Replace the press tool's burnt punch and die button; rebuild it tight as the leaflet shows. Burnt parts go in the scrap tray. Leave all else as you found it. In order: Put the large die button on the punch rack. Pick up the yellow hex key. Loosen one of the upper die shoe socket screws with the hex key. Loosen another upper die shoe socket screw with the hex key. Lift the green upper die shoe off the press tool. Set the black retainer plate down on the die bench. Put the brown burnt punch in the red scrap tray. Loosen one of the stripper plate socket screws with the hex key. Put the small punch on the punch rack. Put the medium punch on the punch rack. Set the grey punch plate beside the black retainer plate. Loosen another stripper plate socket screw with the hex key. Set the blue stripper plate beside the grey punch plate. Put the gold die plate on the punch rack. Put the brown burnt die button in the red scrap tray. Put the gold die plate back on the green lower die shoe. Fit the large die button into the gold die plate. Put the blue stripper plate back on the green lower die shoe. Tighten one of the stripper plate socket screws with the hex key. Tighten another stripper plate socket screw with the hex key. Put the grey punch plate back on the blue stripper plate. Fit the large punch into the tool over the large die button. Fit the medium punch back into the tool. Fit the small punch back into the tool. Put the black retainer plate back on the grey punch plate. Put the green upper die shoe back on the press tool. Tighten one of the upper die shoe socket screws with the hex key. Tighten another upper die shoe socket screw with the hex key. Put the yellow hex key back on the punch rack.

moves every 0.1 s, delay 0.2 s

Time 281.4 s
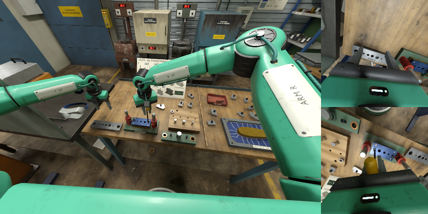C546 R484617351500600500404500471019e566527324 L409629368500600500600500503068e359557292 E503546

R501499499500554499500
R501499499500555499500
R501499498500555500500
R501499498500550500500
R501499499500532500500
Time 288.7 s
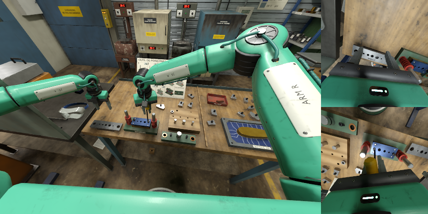C546 R484617351500600500402500481019e565525323 L409629368500600500600500503068e358557292 E503546

R501499499499555500500
R501499499499554499500
R502499499500550499500e485485492
R501499498500532500500
R501499498500512500500
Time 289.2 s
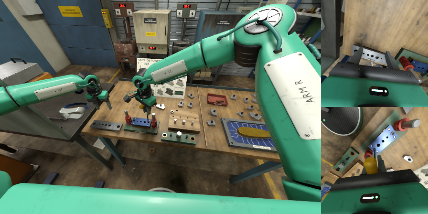C546 R484617351500600500432500573019e560517320 L409629368500600499600500503068e359557292 E503546

R502499499500502500500
hold
R501499499
R501503498
R501507498
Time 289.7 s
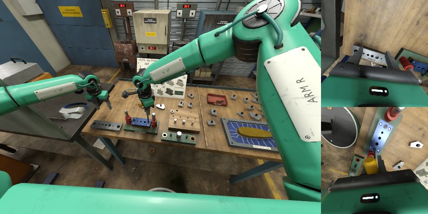C546 R484617351500600500455500590019e557514318 L409629368500600499600500503068e359557292 E503546

R501506498
hold
hold
R501502499500477500500
R500502499500455500500
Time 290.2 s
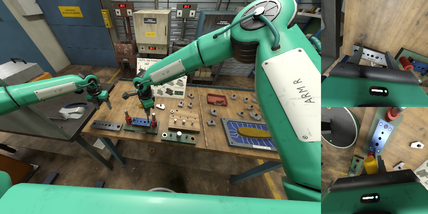C546 R484619351500600501455500589019e557515319 L409629368500600500600500503068e359557292 E503546

R500502499500445501500
R501501499500445501500
R500501499500444501500
R500501500500444501500
R500501500500444501500
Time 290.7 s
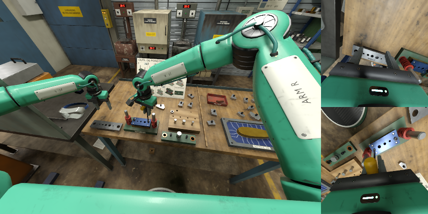C546 R484619351501600501407500537019e561521322 L409629368500600500600500503068e359557292 E503546

R500501500500445501500e506516505
R500501500500444501500
R500501500501444502500
R500501500501444502500
R500501500501444502500
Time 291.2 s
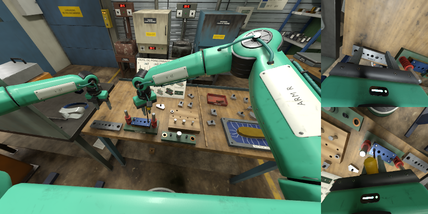C546 R483619351501600500420501441019e565529325 L409629368500600500600500503068e358557292 E503546

R500501500501444502500e506512503
R500501501500445502500
R500501500500444502500
R500501500501444502500
R500501499501444502500
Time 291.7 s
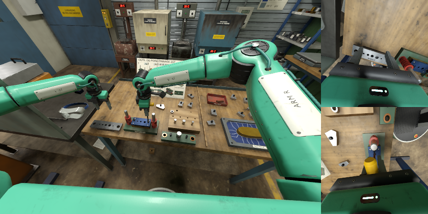C546 R484619351501600500508500400019e568535327 L409629368500600500600500503068e358557292 E503546

R500501499500444501500e502511502
R500500499500444501500
R500500499500444501500
R501500499500444501500
R501500499500445501500e502508501
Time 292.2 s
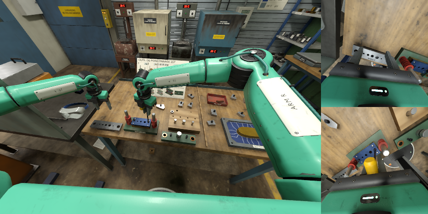C546 R483619351500600501589500455019e570541328 L409629368500600500600500503068e359557292 E503546

R501500500501444500500
R501500500501448500500
R501500500501467500500
hold
R501500500501498500500
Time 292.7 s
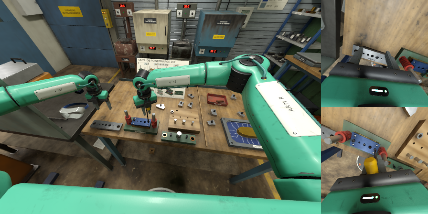C546 R483619351500600500586500552019e571545328 L409629368500600500600500503068e359557292 E503546

hold
hold
R501492500
R501481500 L504497498500498500500
R503463499 L516484494500490500500
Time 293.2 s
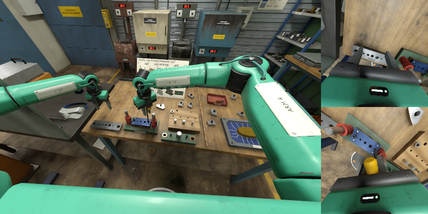C546 R483619351501600500580500561019e571545328 L409629368500600500600500503068e359557292 E503546

R505449497 L531472490500480500504
R512444496500502500500e510471493 L544471487500472501500
R520449494500503500500e517472491 L550478485500468501500
R535468491500505500500e532481490 L552482485500466500500
R549487487500508500500 L553484484500465500500
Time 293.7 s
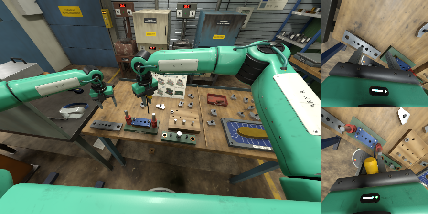C546 R487597350500600501581499559019e575535326 L423619364500600500594500535072e361554295 E503546

R555498485499509500500 L554487484500465500500e523490524
R556502485499509500500 L554494484500465500500e527491526
R556504485500509500500 L551504484499466500503
R556504485500509499500 L548515485499468499500
R556504485499509499500e549503475 L541529487500472499494
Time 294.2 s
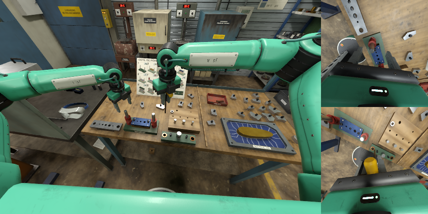C546 R512592344499600501588500547019e598529319 L451614357500600500554500584072e371549307 E503546

R556503485499509500500e548504471 L533539490500478500500
R555503485500509500500e547506468 L523540493500485500500
R555503485500509499500e546509466 L514533495500491499500
R555503485500509499500e542510464 L506519497501496499500
R554503484500508499500e542511460 L501506498
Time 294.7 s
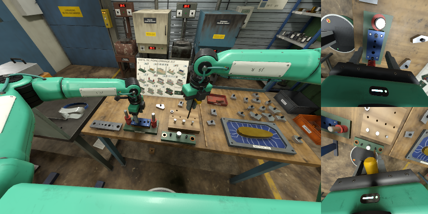C546 R541594336499600501595501531019e625531304 L468631352500600499516501599069e384556318 E503546

R554503484500508500500e539512457
R555502485500509500500e535513455 L500499499500500500500
R555503486499509499500e533516454 L500499499
R554503486499509499500e528517454
R554503485500509499500e525518452
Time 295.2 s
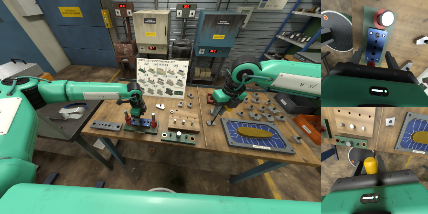C546 R571596329499600501599501516019e648537281 L469635352500600500514500599069e385558319 E503546

R554502485500509499500e522518451
R555502485500509499500e518517451
R552504486500509499500
R541511489500507499500
R527516493500504500500
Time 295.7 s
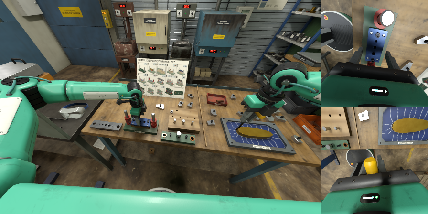C546 R600598321500600501600500499019e661547254 L469634352500600500514500599069e385558319 E503546

R512511497500502500500
R503503499500501499500
R499499499
hold
hold
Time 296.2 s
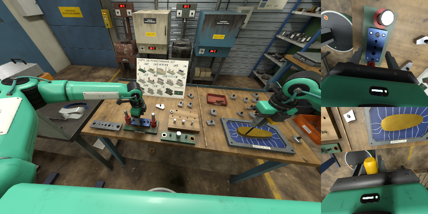C546 R610603319500600500600500493019e664553242 L469635352500600500514500599069e385558319 E503546

hold
R498498499 L498500499
R497498500 L497500500
hold
hold
hold
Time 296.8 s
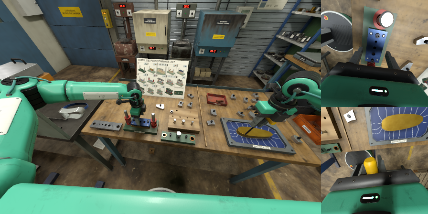C546 R610603319500600500600500493019e664553243 L469635352500600500514500599069e385558319 E503546

L499511499
L498522499
L498520499
L499510500
L499503499500500500500
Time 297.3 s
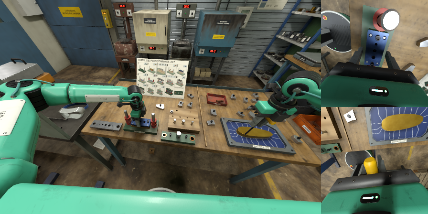C546 R610603319500600500600500493019e664552243 L468641352500600500514500599069e385561319 E503546

hold
L499499499500500500460
L499499499500500500460
L499499499500500500460
R499499499 L499499499500500500490
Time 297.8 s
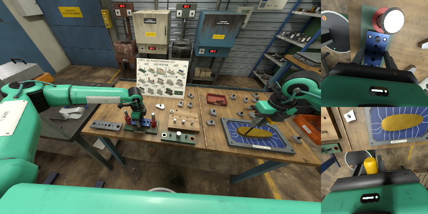C546 R610603319500600500600500493019e664552243 L468642352500600499514501599056e386562320 E503546

L499499499500500500490
L499496499500500500490
L499493499
L500488500
L500486499
L499490499
L499495499
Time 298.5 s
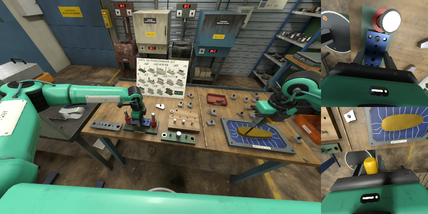C546 R610603319500600500600500493019e664552243 L469640352500600499514501599056e386561319 E503546

L499496499
hold
hold
hold
L499487499
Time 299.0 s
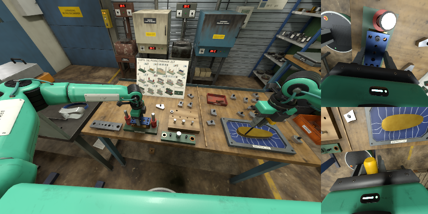C546 R610603319500600500600500493019e664552243 L469638352500600499514501599056e385560319 E503546

L499475500
L499460500e497480498
L498450498e497475497
L495445499500498500500e496473495
L490447499500495500500
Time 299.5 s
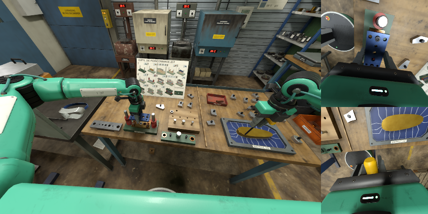C546 R610604319500600500600500493019e664553243 L468627352500600499514501599056e384556318 E503546

L477456499500488500500
L463468499500480500500
L452483498500474500500
L447493498500472500500
L446499498500471501500e468502468
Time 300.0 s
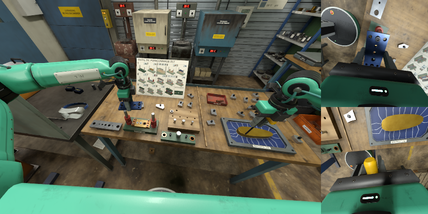C546 R610603319500600500600500493019e663552243 L457604352500600500491500600056e376545311 E503546

L447502498500471501500e471503468
L453514498500473500500e475509471
L458527498500477500500e481513476
L462535498500480501500
L465538499500481500500
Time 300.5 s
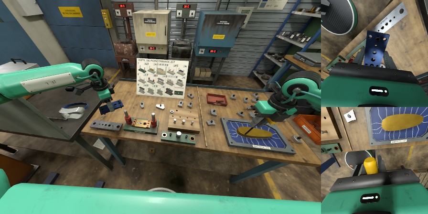C546 R610603319500600500600500493019e664552243 L430609351501600500443501582056e360548294 E503546

L467539498500481500500
L469539498500482500500
L477535498501487500500
L487531498501493500500e499507498
L495526499500497500500
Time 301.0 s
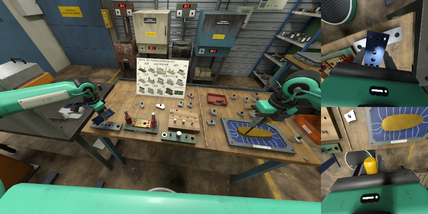C546 R610602319500600500600500493019e664552243 L412630351500600499419501558056e353555284 E503546

L499522499
L501520499
L500519499
L500514499
L500507498
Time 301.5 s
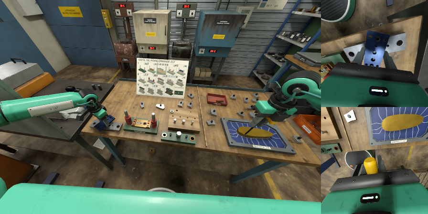C546 R610603319500600500600500493019e664552243 L410645351500600499416501555056e353560284 E503546

hold
L500501498
hold
hold
L500502499500500500514
L500502499500500500512
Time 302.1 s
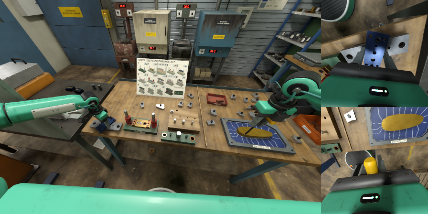C546 R610603319500600500600500493019e664552243 L410648351500600500416500555056e353561285 E503546

hold
hold
hold
hold
L500495498
L502487498500501500500
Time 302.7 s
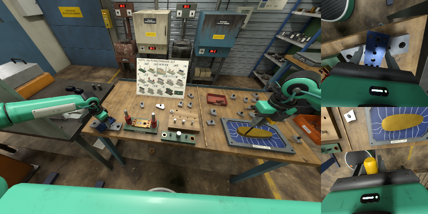C546 R610603319500600500600500493019e664552243 L410648351500600500416500555067e353561285 E503546

L511472499500506500500
L522461499500512500504
L532458499500518500500e510485516
Re499496502 L538461500500521500500e514484522
L541462500499523500500
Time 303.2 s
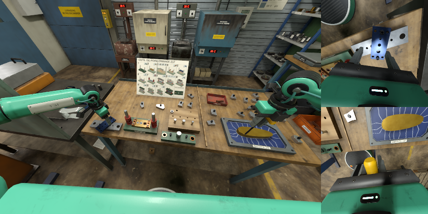C546 R610603319500600500600500493019e664552243 L416636351500600500423500564072e354559286 E503546

L540464500499523500500
L541465500500523500500
L544469499500524500500
L548481499500527499503e529490531
L550496500500528499500e532494532
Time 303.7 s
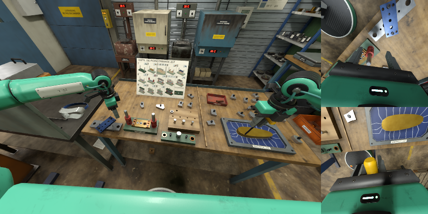C546 R610603319500600500600500493019e664552243 L438617352499600500457500590072e362551298 E503546

L546515500500525500495e534504532
L538531500500521500500e530512527
L530542499500517499500
L525545499500514499500
L517541499500510499500
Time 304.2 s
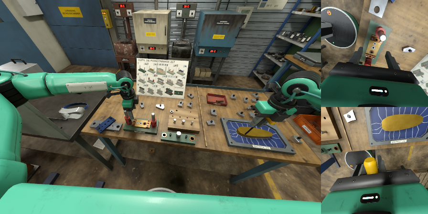C546 R610603319500600500600500493019e663552243 L462623352499600499501501600070e378550314 E503546

L510534499501506499500
L503520499
L500506499
hold
L499498499500500500500
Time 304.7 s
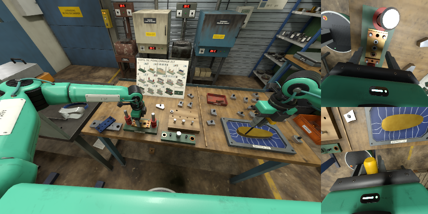C546 R610603319500600500600500493019e663552243 L469640352500600500514500599070e386560320 E503546

L499499499
hold
hold
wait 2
L499511499
L499522499
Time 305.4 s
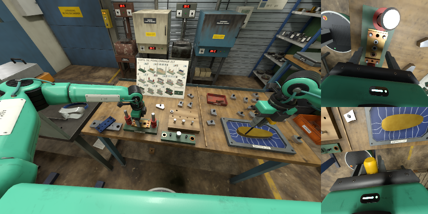C546 R610603319500600500600500493019e664552243 L469640352500600500514500599070e386560320 E503546

L499519499
L499510499
hold
hold
L499499499500500499460
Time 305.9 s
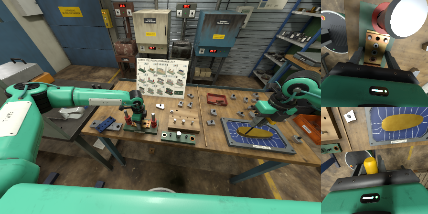C546 R610603319500600500600500493019e664552243 L469647352500600500514501599070e387564320 E503546

L499499499500500499460
L499500499500500500460
L499500499500500500490
L499499499500500500490
L499497499500500500490
L499493499
L499486499
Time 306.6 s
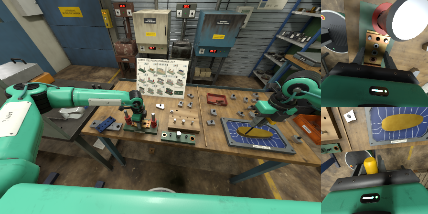C546 R610603319500600500600500493019e663552243 L469647352500600500514500599056e386564320 E503546

L499479499e499487500
L499477499
L499476499
L499484499
hold
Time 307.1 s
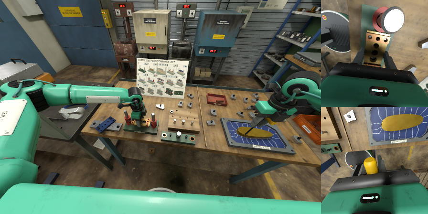C546 R610603319500600500600500493019e664552243 L469641352500600499514500599056e386561319 E503546

hold
hold
L499474499
L500451499
L501440500
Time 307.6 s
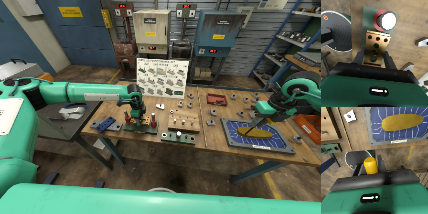C546 R610603319500600500600500493019e664552243 L469638352500600499514501599056e385559319 E503546

L505445501
L519457506e518479509
L535472511e534484518
L546486514e545492523
L551494515e549498523
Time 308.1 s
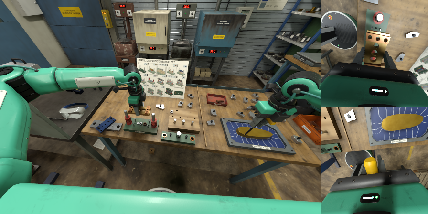C546 R610603319500600500600500493019e664552243 L472613354501600499514501599056e387548320 E503546

L551501514e551503521
L550505513e551506518
L548512513e550510515
L547519513e552514513
L545523513
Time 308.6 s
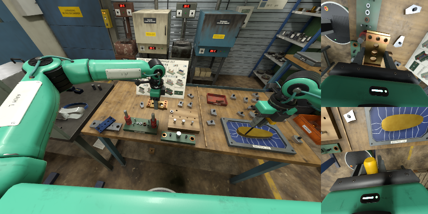C546 R610603319500600500600500493019e663552243 L498612362500600499514501599056e412547330 E503546

L545523513
L545522514
L545522513
L545523513
L542524512
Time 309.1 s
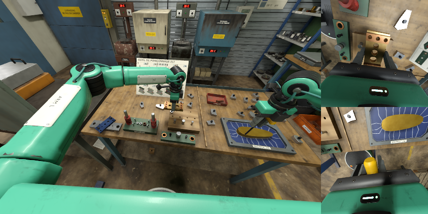C546 R609603319500600500600500493019e663552242 L523624370500600499514501599056e438555335 E503546

L529526508
L514527504
L503521501
L498513500
L499507499
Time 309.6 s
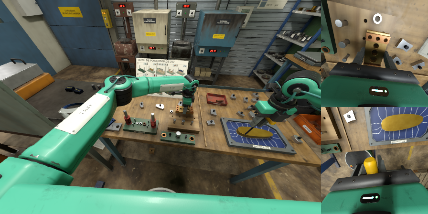C546 R609603319500600500600500493019e663552243 L541639375500600499514501599056e460566332 E503546

L499505498
hold
hold
hold
L499503499500500500514
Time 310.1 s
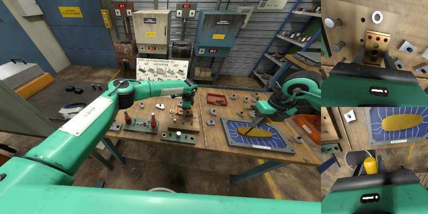C546 R609603319500600500600500493019e663552243 L542644376500600500514500599056e462569332 E503546

L499503499500500500512
hold
hold
hold
hold
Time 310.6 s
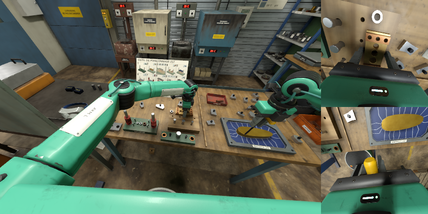C546 R609603319500600500600500493019e663552243 L542645376500600500514500599068e462569332 E503546

hold
hold
L497499499
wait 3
L499493499
L497485498500500500495
L486474495
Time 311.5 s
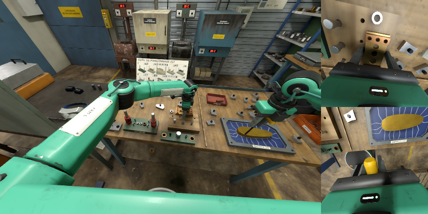C546 R609603319500600500600500493019e663552243 L541645376500600500514500599068e461569332 E503546

L473467490500500500493
L461466487
L455470484500500500493
L453473483
L454474483499500500492
